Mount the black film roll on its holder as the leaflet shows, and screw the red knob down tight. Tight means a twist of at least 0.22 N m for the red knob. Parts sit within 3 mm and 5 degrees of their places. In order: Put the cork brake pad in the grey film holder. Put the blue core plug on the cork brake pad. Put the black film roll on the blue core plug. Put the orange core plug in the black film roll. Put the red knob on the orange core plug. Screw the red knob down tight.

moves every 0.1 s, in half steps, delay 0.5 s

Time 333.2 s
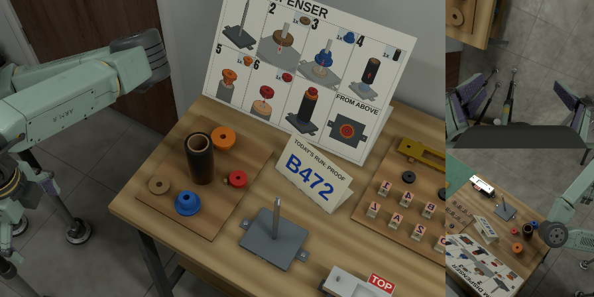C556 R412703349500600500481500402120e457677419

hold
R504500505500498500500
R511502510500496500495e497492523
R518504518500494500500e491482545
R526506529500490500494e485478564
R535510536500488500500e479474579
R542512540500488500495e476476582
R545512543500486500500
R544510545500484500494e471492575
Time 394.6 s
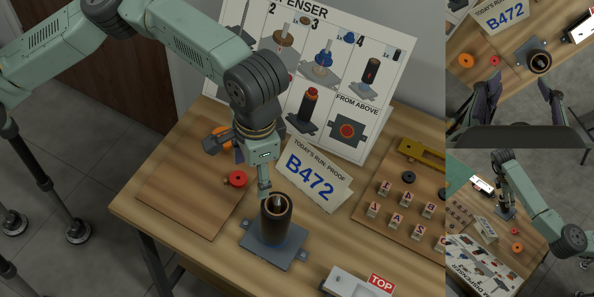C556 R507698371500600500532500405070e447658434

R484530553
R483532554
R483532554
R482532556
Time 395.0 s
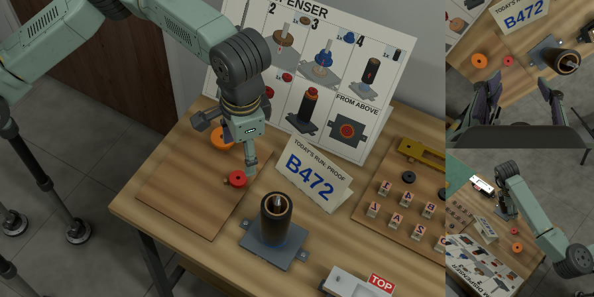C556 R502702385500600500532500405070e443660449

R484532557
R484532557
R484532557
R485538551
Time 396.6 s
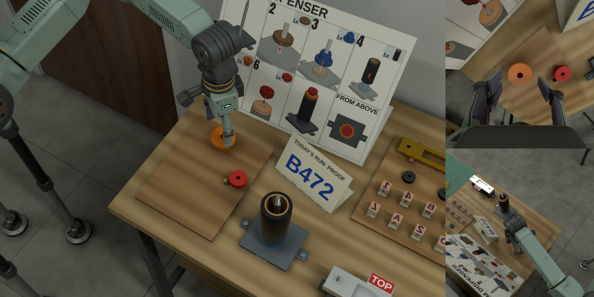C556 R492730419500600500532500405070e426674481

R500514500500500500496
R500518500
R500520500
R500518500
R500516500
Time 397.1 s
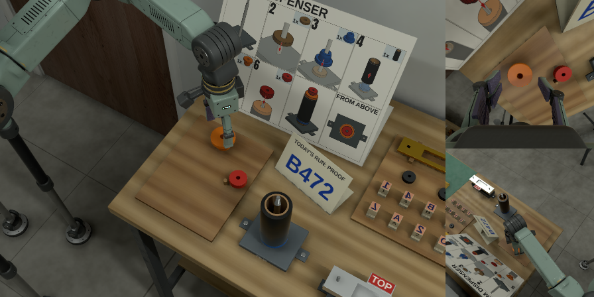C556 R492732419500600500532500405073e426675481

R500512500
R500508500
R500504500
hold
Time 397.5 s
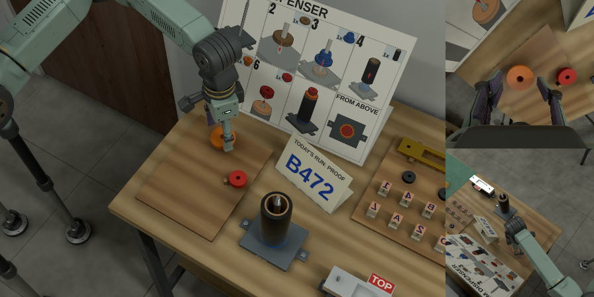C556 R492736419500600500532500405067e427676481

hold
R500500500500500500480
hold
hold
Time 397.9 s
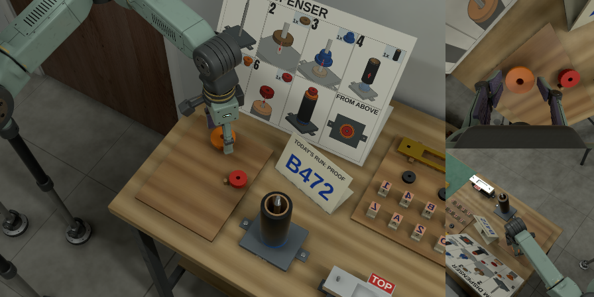C556 R492738419500600500532500405067e427678481

hold
hold
hold
R500500500500500500492
hold
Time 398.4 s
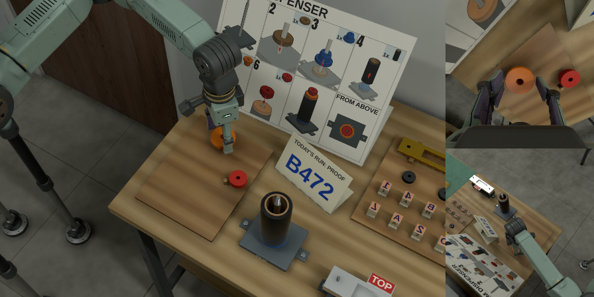C556 R492738419500600500532500405059e427678481

hold
hold
hold
hold
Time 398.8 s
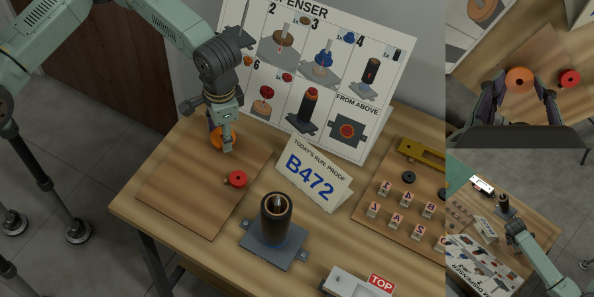C556 R492738419500600500532500405054e427678481

R500490500
R500478500
R500464500
R501452498
R501444494
R499440488
R505442478
R509446469
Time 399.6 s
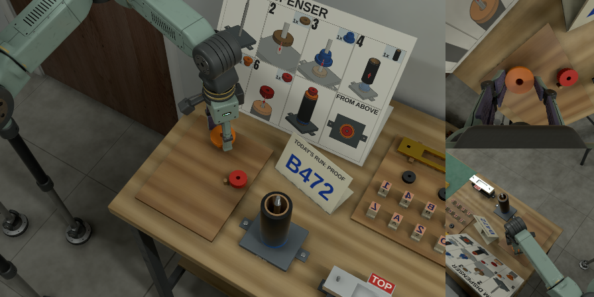C556 R492736419500600500532500405054e427677481

R512448463
R513448462
R513446462
R513450462
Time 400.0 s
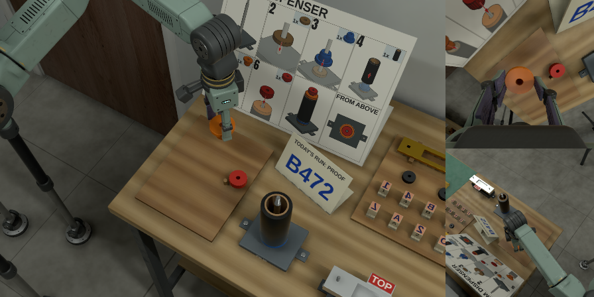C556 R492724417500600500532500405054e427671479

R513450462
R514452460
R517458457
R522462453
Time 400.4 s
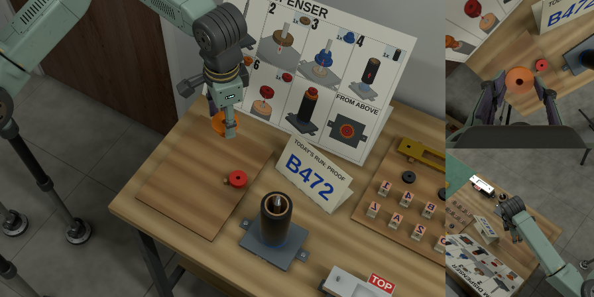C556 R494712410500600500532500405054e431666472

R524468449
R526472446
R527474447
R530474446
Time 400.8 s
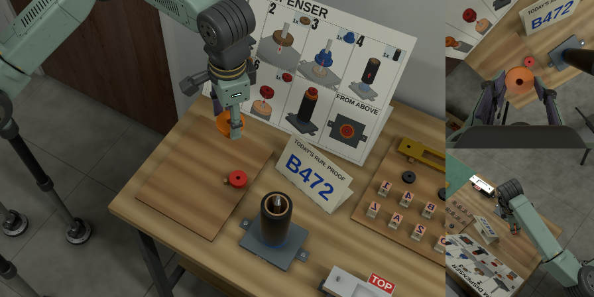C556 R497701401499600500532500405054e435661463

R529476448
R528480445
R528490442
R528496440
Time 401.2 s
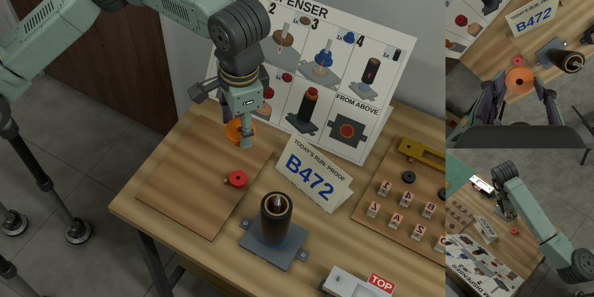C556 R502693390499600500532500405054e441658451

R530500441
R528502445
R525508452
R519516467
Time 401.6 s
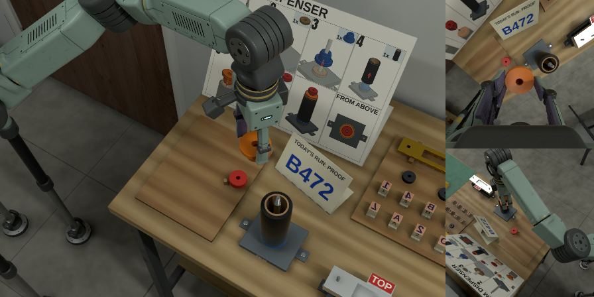C556 R509688377499600500532500405054e447657431

R510520485
R502520496
R498512499
hold
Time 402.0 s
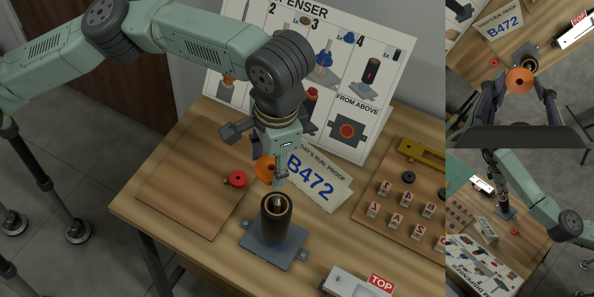C556 R515688365499600500532500405054e450659418

hold
hold
R500502500
R501504498
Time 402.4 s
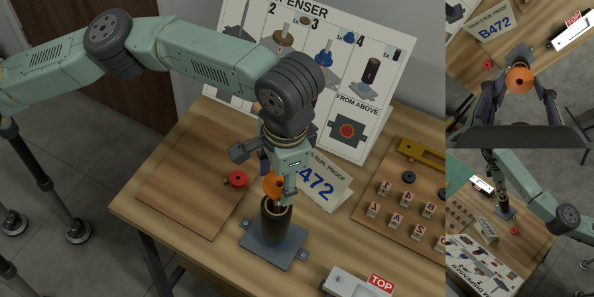C556 R517692361500600500532500405054e451661413

R501508498
R501508498
R500508500
R500508500
R500510500
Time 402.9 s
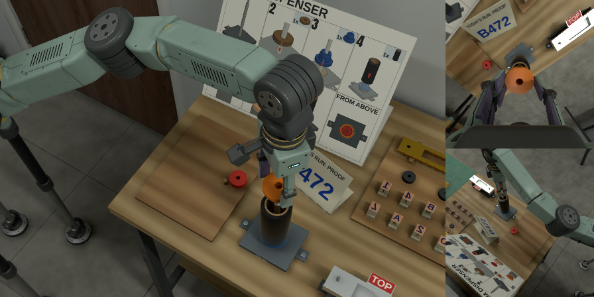C556 R517692361500600500532500405054e451662414

R500510500
R500510500
R500508500
R501510498
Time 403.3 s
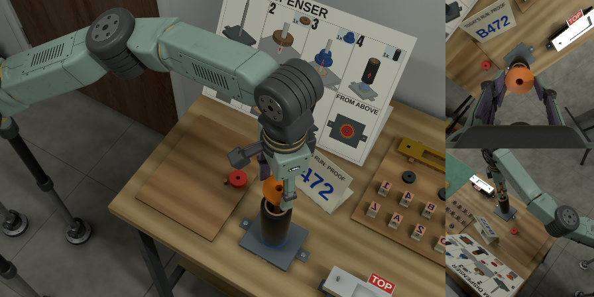C556 R517694360500600500532500405054e451662414

R501510498
R500506500
hold
hold
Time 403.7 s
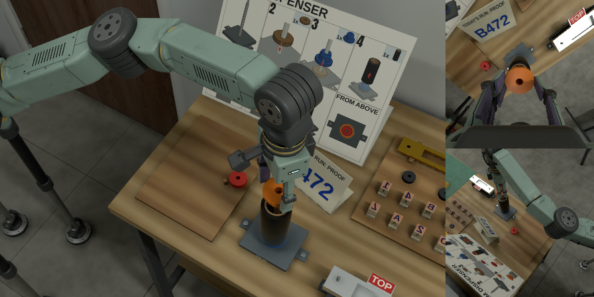C556 R517696360500600500532500405054e452663415

R500500500
hold
hold
R500502500
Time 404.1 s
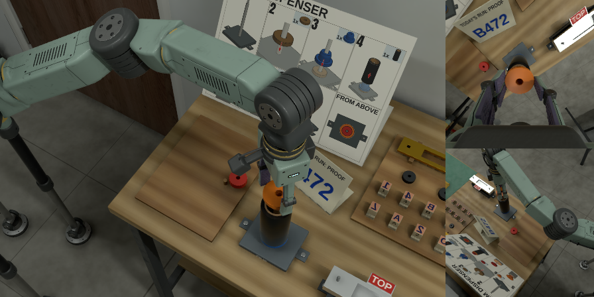C556 R518698360500600500532500405054e452664416

R500504500
R500506500
hold
R500504500
R500504500
R500506500
R500506500
R498506499
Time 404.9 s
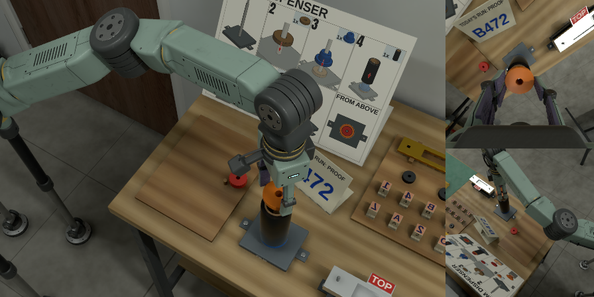C556 R518699360500600500532500405054e452664416

R499506497
R499504497
R499504497
R501506498
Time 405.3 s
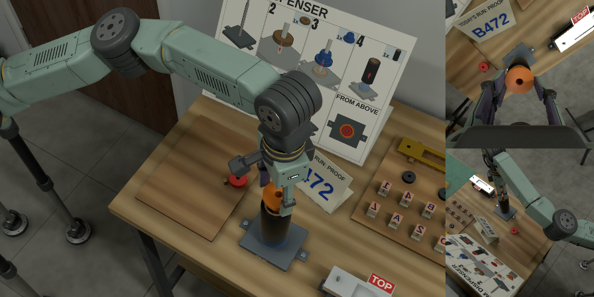C556 R518700360500600500532500405054e452665417

R501506498
R499506497
R499506497
R501506498
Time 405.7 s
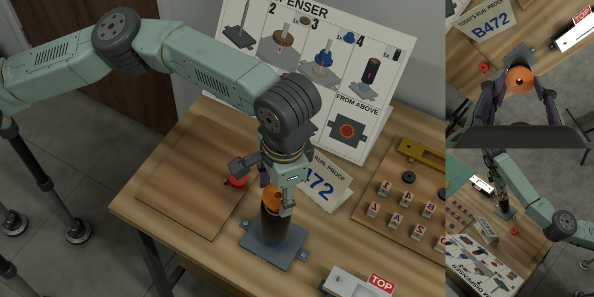C556 R517701361500600500532500405054e452665418

R500508500
R500508500
R501508498
R500508500
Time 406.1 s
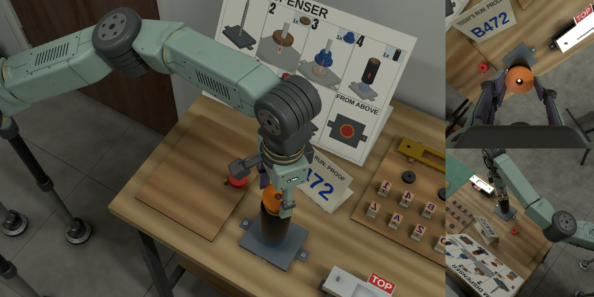C556 R517702361500600500532500405054e453665418

R500508500
R500508500
R500508500
R500508500
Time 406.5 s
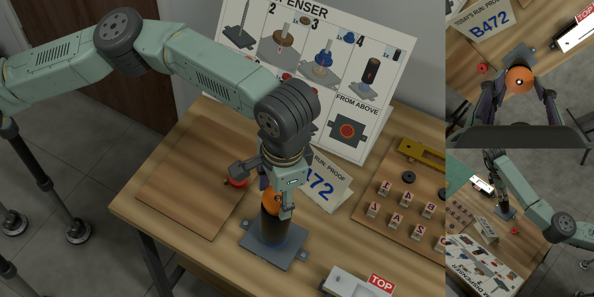C556 R517704361500600500532500405054e453666419

R501508498
hold
R500504500
R500504500
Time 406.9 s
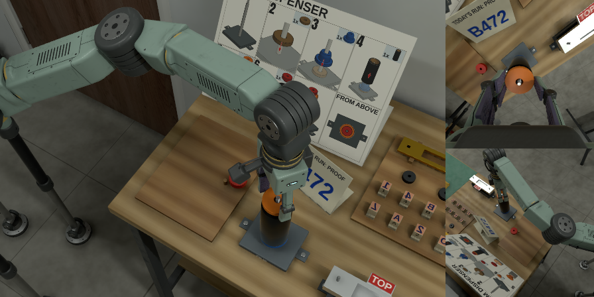C556 R517705361500600500532500405054e453667420

R500504500
R500504500
R500506500
hold
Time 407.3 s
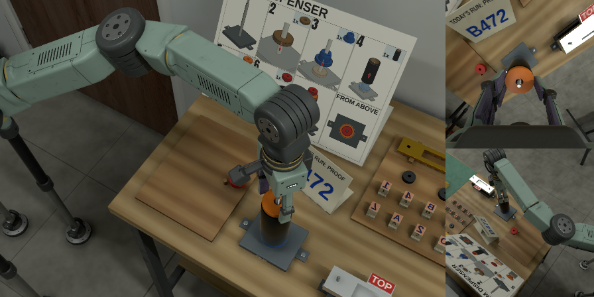C556 R518707361500600500532500405054e453667420

R500508500
R500510500
R501512498
R500502500
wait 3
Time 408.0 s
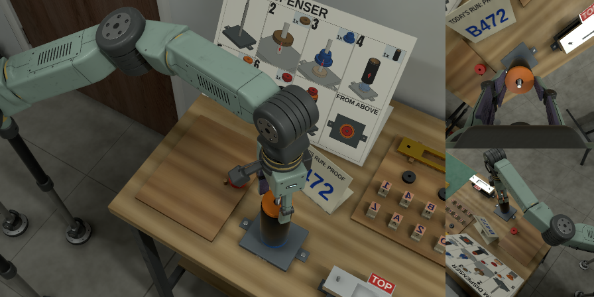C556 R517707361500600500532500405054e453668420

hold
R500502500500500500514
hold
hold
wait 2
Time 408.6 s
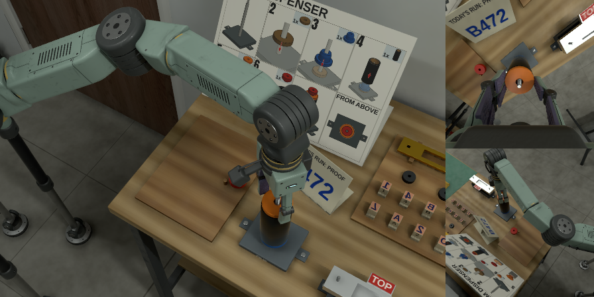C556 R517707361500600500532500405054e453668421

hold
hold
hold
hold
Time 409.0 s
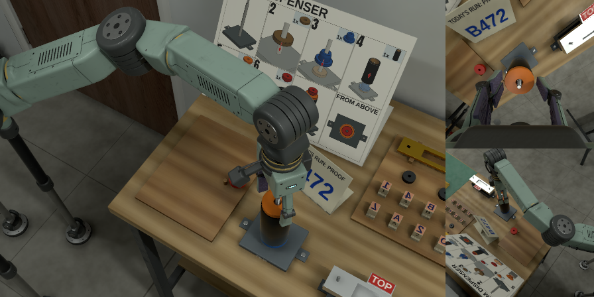C556 R517708361500600500532500405068e453668421

R501496498
R501490498
R500484500
R499480502
R497476501
R494474499
R489476499
R485480499
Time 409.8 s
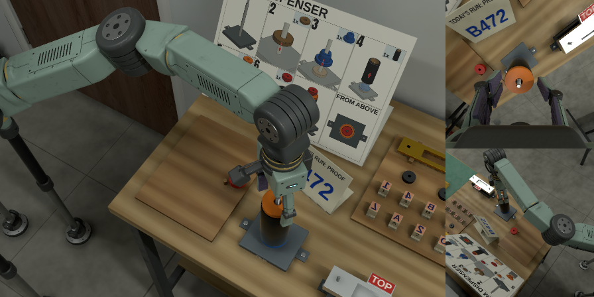C556 R518706360500600500532500405068e453667420

R483482498
R483484498
R487488500
R489494499
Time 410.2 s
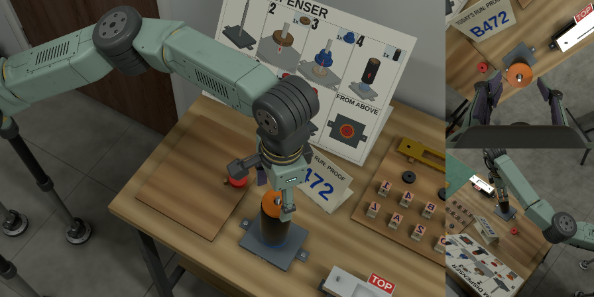C556 R517701360500600500532500405068e452665419

hold
R500498500
hold
R500500500
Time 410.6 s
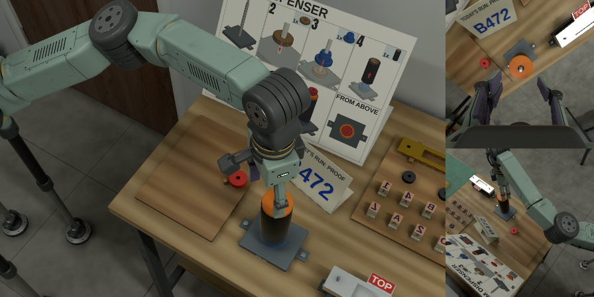C556 R513697360500600500532500405068e451663420

hold
R495502509
R493504519500500500503
R488504532
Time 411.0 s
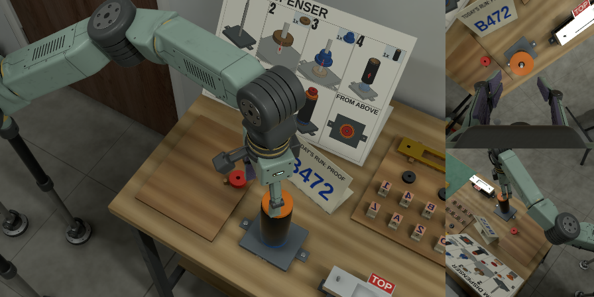C556 R512696360500600500532500405068e451662421

R483504541500500500495
R481506551
R479508559499500502492
R479516559
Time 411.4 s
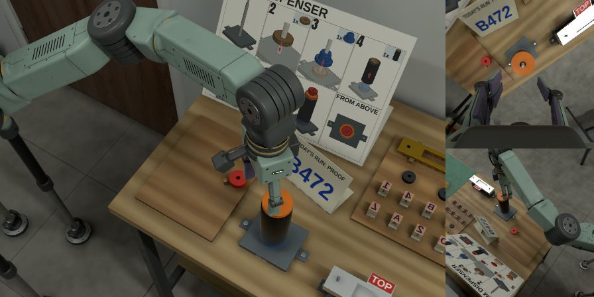C556 R511697361500600500532500405068e451662422

R479526554
R482538547
R484546544502500501496
R484548544
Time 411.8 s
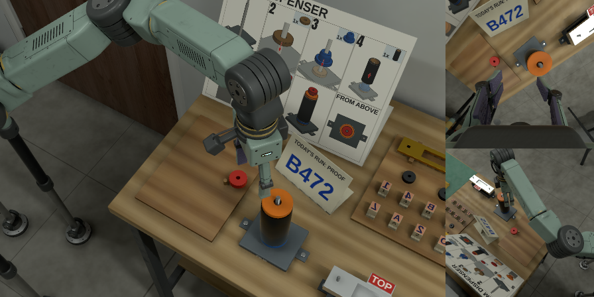C556 R508698371501600500532500405063e449662433

R484548544
R485552537
R487556529499500502497
R494560517
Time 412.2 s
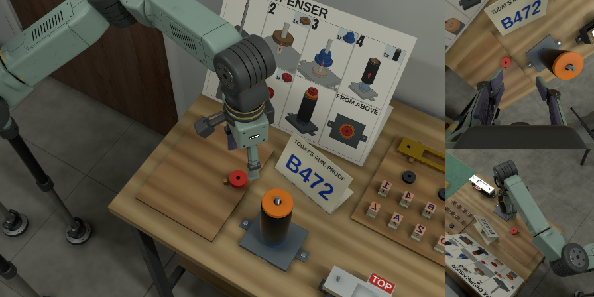C556 R503705383500600500532500405062e445663447

R497564510500500500500
R500562504
R503552504
R500538504e500510504
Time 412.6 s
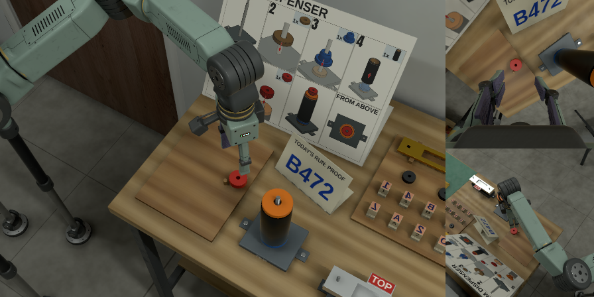C556 R500716391500600500532500405058e442668458

R496528503500500500503
R497514501500500500503
R500504500500500500503
R500500500500500500495
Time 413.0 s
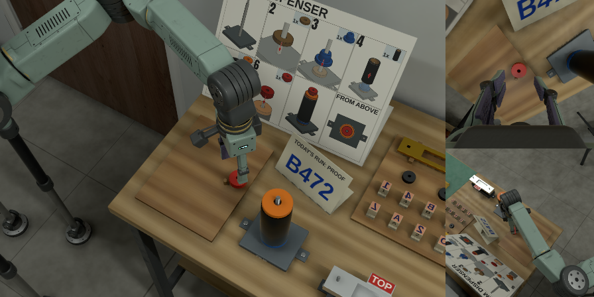C556 R500729393500600500532500405056e442675463

R500500500
hold
hold
R500502500
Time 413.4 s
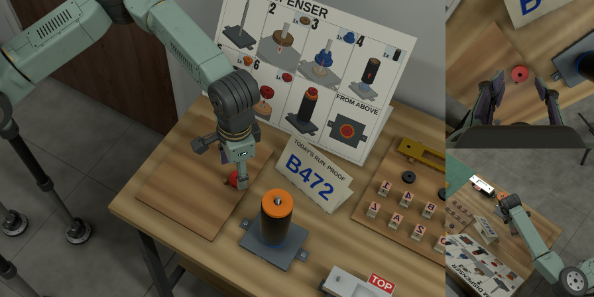C556 R499734394500600500532500405059e442676463

R503506499
R503512499
R501516498500500500503
R500518500500500500503
R500520500500500500496
